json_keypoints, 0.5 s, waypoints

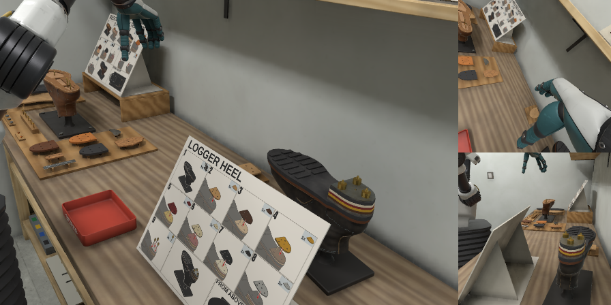R 364 -425 427, 5 -4 -100, 100 -3 6, 96, tips 15 -12 123, 21 106 124, 4 106 125, -13 107 122, -28 104 102. Base. Camera -579 -881 658, 88 20 -44, 24 -97 4
{"arm": {"points": [357.3, -420.6, 546.7, 306.0, -423.2, 423.7, 421.8, -426.3, 430.2], "thumb": [15.0, -12.0, 123.1], "index": [21.1, 105.7, 124.2], "middle": [4.0, 106.2, 125.3], "ring": [-12.5, 106.7, 121.6], "little": [-28.1, 104.4, 102.2]}, "base": [0.0, 0.0, 0.000]}

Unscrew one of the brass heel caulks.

{"arm": {"points": [395.7, -559.5, 493.1, 360.4, -555.6, 364.6, 470.9, -584.1, 385.9], "thumb": [14.9, -11.9, 123.1]}, "base": [0.0, 0.1, 0.001]}
